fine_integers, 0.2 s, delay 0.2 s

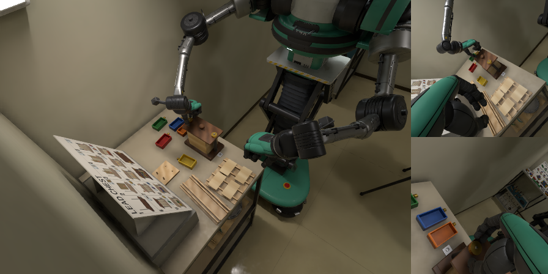R 437 -277 939, 1 0 -100, -90 -43 -1, 36, tips 15 21 124, 24 72 125, 6 72 125, -10 40 66, -21 39 59. L 526 136 1109, 9 -1 -100, 21 98 0, 13, tips 15 -33 124, 24 -61 125, 7 -61 125, -10 -40 66, -21 -39 60. Base. Camera 862 297 1672, -41 -48 -78, -67 74 -9
43741,-27683,93916,-26525,16702,-138,3554,1480,2112,12406,2356,7163,12490,647,7169,12478,-985,3995,6589,-2137,3926,5924,52638,13596,110901,3182,30370,-82,1323,1467,-3256,12418,2381,-6071,12504,652,-6085,12492,-969,-4030,6591,-2130,-3933,5967,0,0,0

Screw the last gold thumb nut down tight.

43728,-27825,93899,-30508,7532,-167,3545,1492,2068,12412,2355,7167,12488,645,7175,12475,-987,3987,6587,-2123,3929,5895,52641,13590,110927,3182,30367,-85,1318,1465,-3261,12395,2437,-6138,12532,650,-6091,12489,-969,-4030,6598,-2118,-3941,5968,5,-1,-1
